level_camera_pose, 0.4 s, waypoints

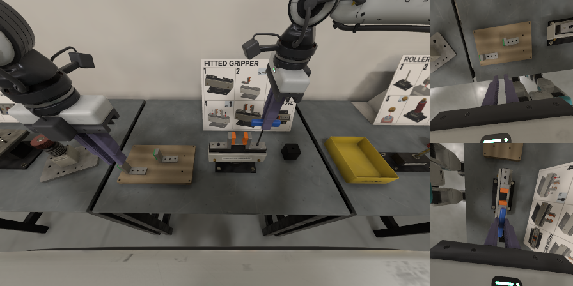R 149 294 305, 0 100 1, 5 -1 100, 15. L -247 303 188, 0 100 0, 100 0 -1, 16. Base. Head 0 52. Camera 1361, 0 79 62, 100 0 0
R537573326500600501505499600015 L438576297500600500600500499016 B500500500 E500500

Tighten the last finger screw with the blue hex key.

R537574326500600500524500597005 E500499
